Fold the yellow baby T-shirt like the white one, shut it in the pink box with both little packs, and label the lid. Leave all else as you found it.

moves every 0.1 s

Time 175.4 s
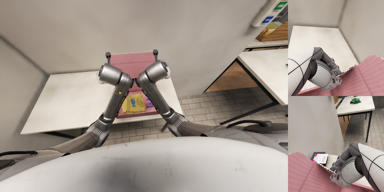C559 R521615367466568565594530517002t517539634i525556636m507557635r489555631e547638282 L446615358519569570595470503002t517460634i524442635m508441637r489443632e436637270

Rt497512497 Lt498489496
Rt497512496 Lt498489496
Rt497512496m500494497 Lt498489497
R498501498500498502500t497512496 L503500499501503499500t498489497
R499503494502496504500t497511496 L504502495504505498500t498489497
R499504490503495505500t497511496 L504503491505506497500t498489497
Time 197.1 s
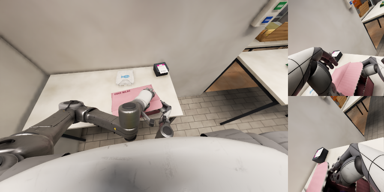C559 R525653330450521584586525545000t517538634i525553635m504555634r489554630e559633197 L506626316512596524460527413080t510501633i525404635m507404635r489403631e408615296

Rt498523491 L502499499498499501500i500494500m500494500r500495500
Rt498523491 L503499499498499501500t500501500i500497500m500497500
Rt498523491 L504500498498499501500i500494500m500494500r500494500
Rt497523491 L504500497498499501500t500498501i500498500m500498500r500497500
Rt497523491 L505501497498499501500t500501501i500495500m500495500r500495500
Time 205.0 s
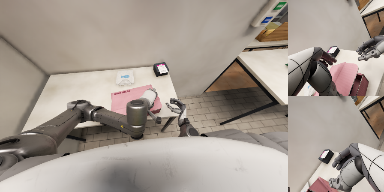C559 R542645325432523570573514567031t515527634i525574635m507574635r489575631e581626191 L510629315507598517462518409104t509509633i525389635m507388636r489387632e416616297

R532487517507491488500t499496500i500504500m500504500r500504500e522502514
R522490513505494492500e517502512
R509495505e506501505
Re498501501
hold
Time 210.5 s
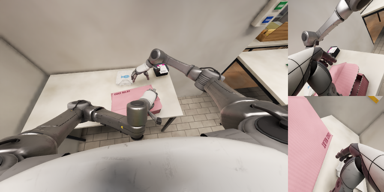C559 R491652378497600498401497488104t509490633i525613635m506612635r488613632e579595329 L510629314507598517462518409102t509506633i525389635m507388636r489387632e416617296

R488517493502496497500
R495518495
R498520495
R498521495
R498520496
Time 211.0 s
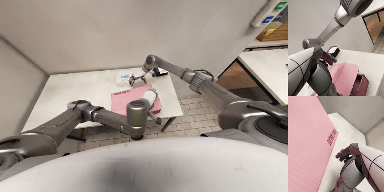C559 R487662375500600500401500485104t509490633i525613635m506612635r488613632e574599327 L510629314507598517462518409102t509506633i525389635m507388636r489387632e416617296

R499513497
hold
R500499499
hold
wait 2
R500498499
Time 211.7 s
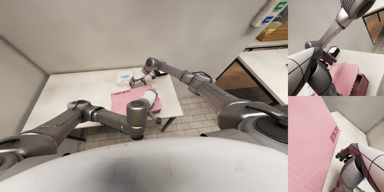C559 R487666375500600500401500485104t509490633i525613635m506612635r488613632e573601326 L510629314507598517462518409102t509506633i525389635m507388636r489387632e416617296

hold
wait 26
L499500500
L499500503
L498500505
L498500505
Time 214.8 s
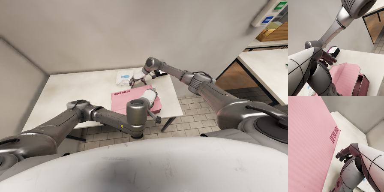C559 R487665375500600500401500485104t509490633i525613635m506612635r488613632e573601327 L509629316507598517462518409102t509506633i525389635m507388636r489387632e415616296

L498501505
L498501505
L498501504
L498501504
L498503503
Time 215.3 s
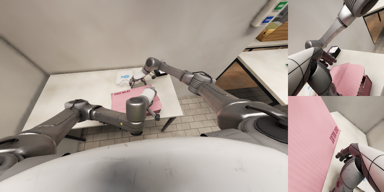C559 R487665375500600500401500485104t509490633i525613635m506612635r488613632e573601327 L509629319507598517462518409102t509506633i525389635m507388636r489387632e413615296

L499505501
L500506500
L500506500
L499506500
L499506500e495498501
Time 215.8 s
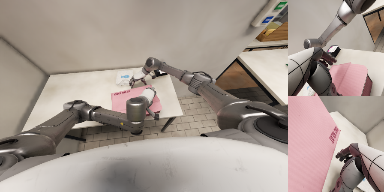C559 R487665375500600500401500485104t509490633i525613635m506612635r488613632e573601327 L508632319507598517462518409102t509506633i525389635m507388636r489387632e412616295

L499505500e495498501
L499505500
L499506500
L499506500
L500505501
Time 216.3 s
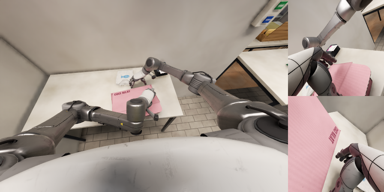C559 R487665375500600500401500485104t509490633i525613635m506612635r488613632e573600327 L508635320507598517462518409102t509506633i525389635m507388636r489387632e411616295

L500505501
L499505500
hold
hold
hold
hold
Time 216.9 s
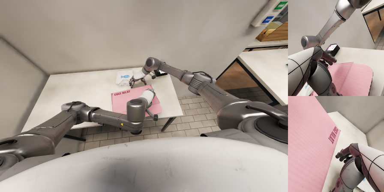C559 R487665375500600500401500485104t509490633i525613635m506612635r488613632e573600327 L508637320507598517462518409102t509506633i525389635m507388636r489387632e410616294

hold
hold
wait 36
L500501499
L500502497501499500500
L500504495501498499500
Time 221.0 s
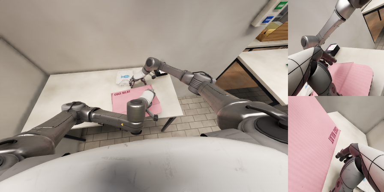C559 R487665375500600500401500485104t509490633i525613635m506612635r488613632e573600327 L508638320507598517462519409101t509506633i525389635m507388636r489387632e410617293

L500504494502498499500
L500504495502498500500
L500505495502498500500
L500505495501498499500
L500505495501498499500
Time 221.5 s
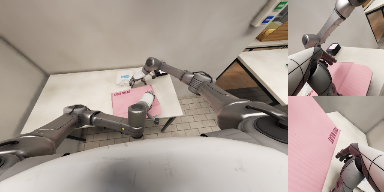C559 R487665375500600500401500485104t509490633i525613635m506612635r488613632e573600327 L508640318507598520466521408101t510505633i525389635m507388636r489387632e411620290

L499505495502498499500
L499505495502498500500
L499505496501498500500
L500505496501498499500
L500505496502498499500e500502497
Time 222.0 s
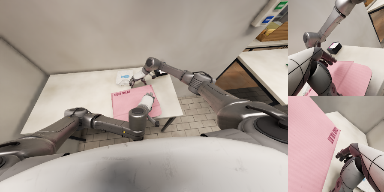C559 R487665375500600500401500485104t509490633i525613635m506612635r488613632e573600327 L508642317507597522469523408101t510505633i525389635m507388636r489387632e411622287

L500505496502498499500e500501498
L499505496502498500500
L499505496501498500500
L499505496501498500500
L499506497502497499500
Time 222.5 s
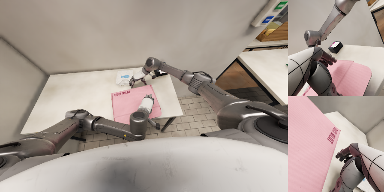C559 R487665375500600500401500485104t509490633i525613635m506612635r488613632e573600327 L508645315507597525473526407101t510505633i525389635m507388636r489387632e412624285

L499506497
L499506498501498500500
L499505498501498500500
L499505497502498500500
L499505497502498499500
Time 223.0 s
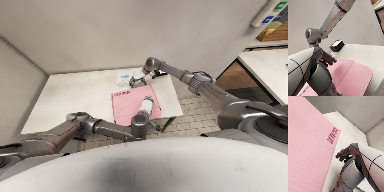C559 R487665375500600500401500485104t509490633i525613635m506612635r488613632e573600327 L507648314507596527477528407101t510505633i525389635m507388636r489387632e412626283

L499506497502498500500
L499506497501498500500
L499506497501498500500
L499505498501498499500
L499505498502498499500
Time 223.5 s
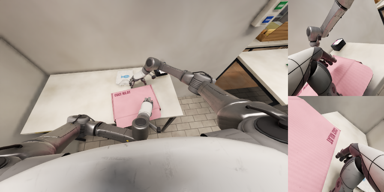C559 R487665375500600500401500485104t509490633i525613635m506612635r488613632e573600327 L507651314506595529481530407101t510505633i525389635m507388636r489387632e413628280

L499506498502498500500e500501499
L499506498501497500500e501501499
L499505498501497500500
L499505498502498500500
L499506497502498500500
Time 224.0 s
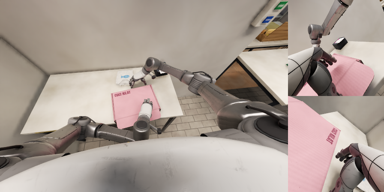C559 R487665375500600500401500485104t509490633i525613635m506612635r488613632e573600327 L506654313505595531484532406101t510505633i525389635m507388636r489387632e413629278

L498505497502497499500
L498505498502496499500
L497505499502496500500
L497505500502495500500
L497504501501494500500
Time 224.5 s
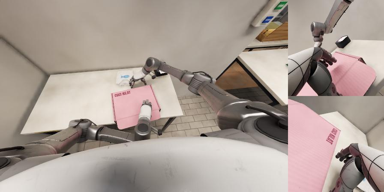C559 R487665375500600500401500485104t509490633i525613635m506612635r488613632e573600327 L505657313504594534490535407101t510505633i525389635m507388636r489387632e414631275

L497503502501494500500
L497504503502495500500
L497504503502496500500
L496504504502496500500
L496504504502497500500
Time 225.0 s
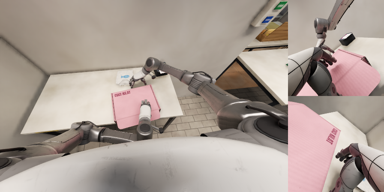C559 R487665375500600500401500485104t509490633i525613635m506612635r488613632e573601327 L504659315500593536500536407103t509507633i525389635m507388636r489387632e417633273

L497503503502498500500
hold
L499501501
hold
hold
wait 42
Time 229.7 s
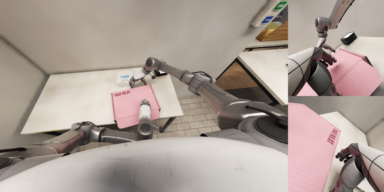C559 R487665375500600500401500485104t509490633i525613635m506612635r488613632e573600327 L503659315500593537502537407103t509507633i525389635m507388636r489387632e417633273

L499504501502499500500e499498504
L498506502e499499503
L498507503503499500500e499500500
L497507503503498500500e499500499
L497506504503498500500
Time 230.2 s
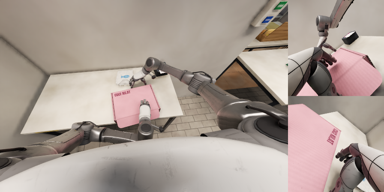C559 R487665375500600500401500485104t509490633i525613635m506612635r488613632e573600327 L502661317499592538504538408103t509507633i525389635m507388636r489387632e417633273

L497506505503498501500
L496505506503498501500
L496504506503498500500
L496504507503498500500
L496503506503498500500
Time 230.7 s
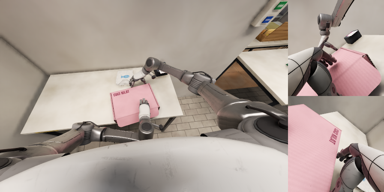C559 R487665375500600500401500485104t509489633i525613635m506612635r488613632e573600327 L501662319497592540508540409103t509507633i525389635m507388636r489387632e418633273

L496503506
L496502506504499501500
L496501507504499501500
L496500507503499500500
Rt500501500 L496498507502499500500
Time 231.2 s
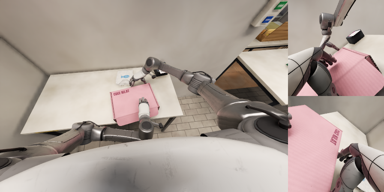C559 R487665376500600500401500484104t509489633i524613635m506612635r488613632e573600327 L500661321496591541510541409104t509510632i525389635m507388636r489387632e418633273

L497497506501499500500
Rt500502500i501500500 L497495505
L498495504
L498497503502500501500
Rt500502500
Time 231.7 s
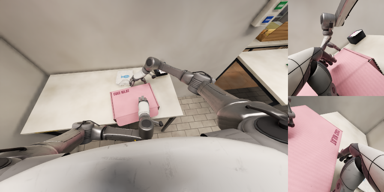C559 R487665376500600500401500484104t509490632i524612635m506612635r488613632e573600327 L500659323495591540511541409104t509511632i525389635m507388636r489387632e418633273

Rt500503501i502500500
Rt501504501
Rt501504501 L498501501501500500500
hold
Ri502499500
Ri502498501
Ri501497501
Ri501496501
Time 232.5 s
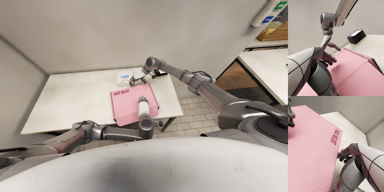C559 R487665376500600500401500484104t509492633i525612635m506612635r488613632e573600327 L500659322495592540511540409104t509511632i525389635m507388636r489387632e418633273

Ri501495501
Ri501496501
Ri501495502
Ri501494502
hold
Ri502496501
Ri502498500
Ri502499500
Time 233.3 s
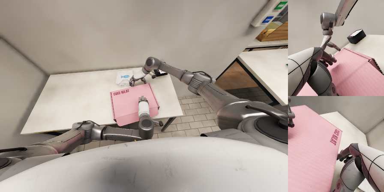C559 R487665376500600500401500484100t509492633i524605637m506612635r488613632e573600327 L500659322495592540511540409104t509511632i525389635m507388636r489387632e418633273

Ri502500500
Ri502500500
hold
Ri502500500
Ri502499500
hold
hold
Ri501498501
Ri501497501
Ri501498501
Ri502499500
hold
Ri502500500
Ri502500500
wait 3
Ri502499500
hold
Ri502498501
Ri501497501
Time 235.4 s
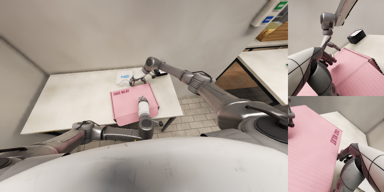C559 R487665376500600500401500484100t509492633i524605637m506612635r488613632e573600327 L500659322495592540511540409104t509511632i525389635m507388636r489387632e418633273

Ri501498501
Ri502499500 L498502502502500501500
Ri502500500 L498503501503499501500
Ri502500500 L498505501
L498506501503499500500
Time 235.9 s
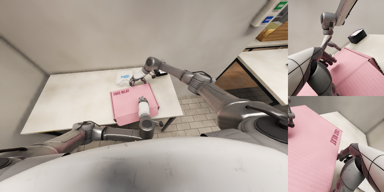C559 R487665376500600500401500484101t509492633i524606637m506612635r488613632e573600327 L500660323494591541512541410104t509510632i525389635m507388636r489387632e419633273

Ri502501500 L498506502
L498507502504499501500
L498508503e498498503
Ri502500499 L498509503505499501500e498498503
R500500499i502501499 L500499500500500500500e499500500
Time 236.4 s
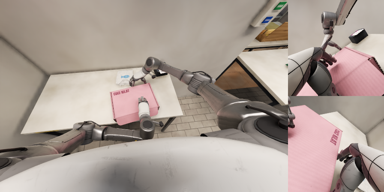C559 R487665376500600500401500484100t509492633i524606636m506612635r488613632e573600328 L499661323493591542514542410104t509508633i525389635m507388636r489387632e419633273

Ri502502499
Ri502500500
R499498498t500501500i501498501
hold
Ri500498501
Ri500499500
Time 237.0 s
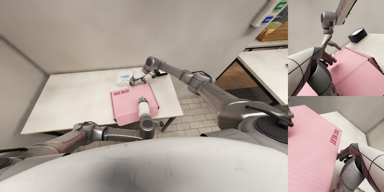C559 R487665376500600500401500485099t509494633i525606637m506612635r488613632e573600327 L500660322494591540514541410104t509508633i525389635m507388636r489387632e420634272

hold
Ri501500500
Ri501499500
R500499498
Ri500499500
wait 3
Ri500499501
Ri500498501
hold
Ri501498500
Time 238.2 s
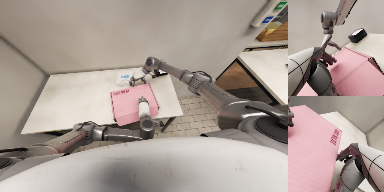C559 R487665376500600500401500484098t509494633i524604637m506612635r488613632e573600327 L500660322494591540513541410104t509508633i525389635m507388636r489387632e420634272

Ri501500500
Ri501501499
Ri501502499
hold
L498502503
Ri501501500 L498503504503500500500
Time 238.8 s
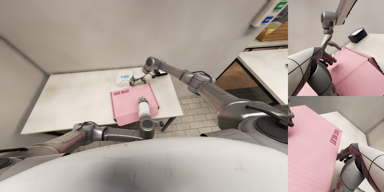C559 R487665376500600500401500484098t509494633i524605636m506612635r488613632e573600327 L500660322494591540513541410104t509509633i525389635m507388636r489387632e419634272

Ri501500500 L498504505
Ri501499501 L498504505503500500500
Ri501498501 L497504506
L497504506
L497504507
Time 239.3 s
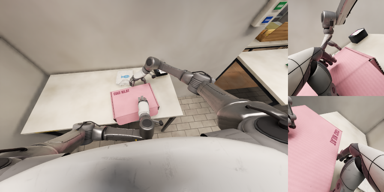C559 R487665376500600500401500484099t509494633i524605637m506612635r488613632e572600328 L499661324494591541514541410104t509510632i525389635m507388636r489387632e419633273

L497504507
L496504507
Ri501499500 L496504507
hold
Ri502500500
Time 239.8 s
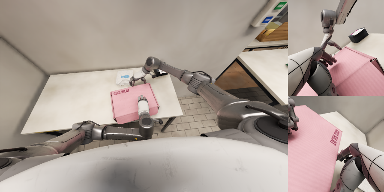C559 R487665377500600500401500485098t509494633i524604637m506612635r488613632e572600327 L499661325494591540514541410104t508512632i525389635m507388636r489387632e418633273

Ri502499500
Ri502500500
Ri502499500
Ri502498501
hold
Ri502499501
Ri503500500
Ri503500500
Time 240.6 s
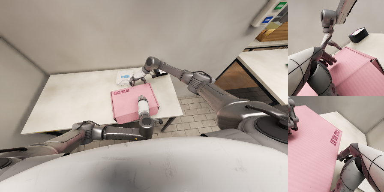C559 R487665377500600500401500485099t509493633i524606637m506612635r488613632e572600328 L499661325494591540514540410104t508512632i525389635m507388636r489387632e419633273

Ri503500500
Ri503503499
Ri503504499 L498504503503500501500
Ri504505498
Ri504506498
Ri504507498
Ri504507498
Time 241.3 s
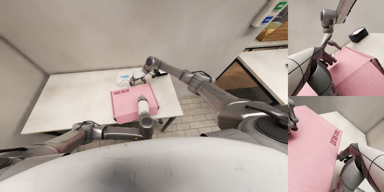C559 R487665377500600500401500485100t509494633i524607636m506612635r488613632e572600327 L499661325494592540514540410104t509512632i525389635m507388636r489387632e419633273

Ri504508497
Ri504506498
hold
hold
hold
hold
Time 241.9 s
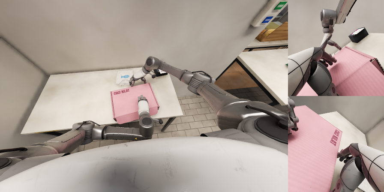C559 R487665377500600500401500485102t509494633i525614634m506612635r488613632e572600327 L499661325494592540514540410104t509512632i525389635m507388636r489387632e419633273

Ri503502499
Ri502502499 L497503503
Ri502501499 L497502504
L497500505
L497498506
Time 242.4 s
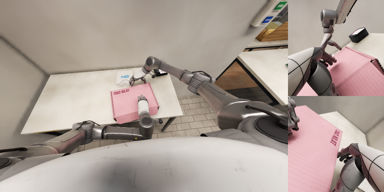C559 R487665377500600500401500485102t509494633i525613634m506612635r488613632e572600327 L498661326494591540514540410104t508513632i525389635m507388636r489387632e419633273

Ri502500500 L497497506503500501500
Ri502498501 L497496506502500501500
Ri502496501 L497495505
Ri502495502 L497494505501500500500
Ri502493502 L497494505
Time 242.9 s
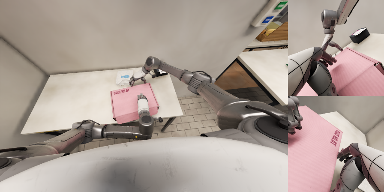C559 R487665377500600500401500485102t509494633i524612635m506612635r488613632e572600327 L498658327494592539515540409104t508513632i525389635m507388636r489387632e419633274

Ri502492502 L498494505500500500500
Ri502491503 L498494505
Ri502489503 L498494505500501500500e497495508
Ri503490502 L498495505
hold
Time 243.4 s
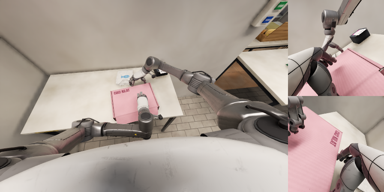C559 R487664376499600500401499485100t509493633i524606637m506612635r488613632e573600327 L498656328494593537515537408104t509512632i525389635m507388636r489387632e419632276

hold
Ri503493502
Ri503492502
Ri503492502
Ri503495501
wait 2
Ri504496501
hold
Ri504496501
Ri503496501
Ri503497501
hold
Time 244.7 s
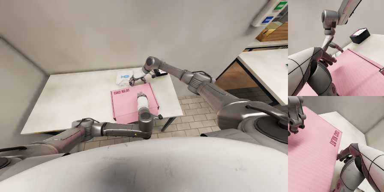C559 R487664377499600500401499485099t509493633i524606637m506612635r488613632e573600327 L498655329494593537515537408104t509512632i525389635m507388636r489387632e419631276

Ri504497500
Ri504497500
Ri504498500
hold
hold
Ri503498501
Ri503497501
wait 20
Ri503498500
hold
Ri503497501
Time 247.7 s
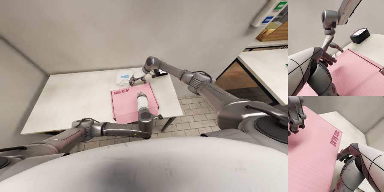C559 R487664377500600500401500485099t509494633i524605636m506612635r488613632e573600327 L498655329494593537515537408104t509512632i525389635m507388636r489387632e418631276

Ri503495502
hold
Ri503496501 L499499500501500500500
Ri503497500 L500498499500500500500
Ri503499500 L500497497499500500500
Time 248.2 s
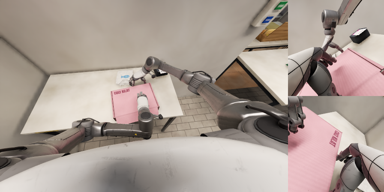C559 R487664376499600500401499485097t509494633i525603637m506612635r488613632e573600327 L498655328494593536515536408104t509509633i525389635m507388636r489387632e419632276

Ri504502499 L500495496499500500500
Rt500497500i503506498 L501493496499500500500
Rt499496500i502509497 L501490496499500500500e504503497
Ri501511497 L501487496499500500500t500502501e507506491
Ri500511496 L500485496498499500500t499504500e508505492
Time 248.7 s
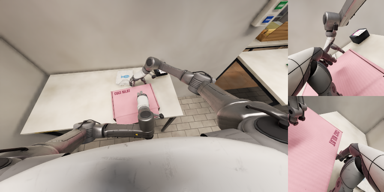C559 R487665376500600500401500485103t509490633i527606637m506612635r488613632e573600327 L498651326494594533515534407102t509506633i525389635m507388636r489387632e421633274

Ri500510496 L500484495498499500500
Ri500508497 L501482495
Ri500508497 L501483495498499500500
Ri499507497 L501484494497499499500
Ri499503499 L501485491497499499500
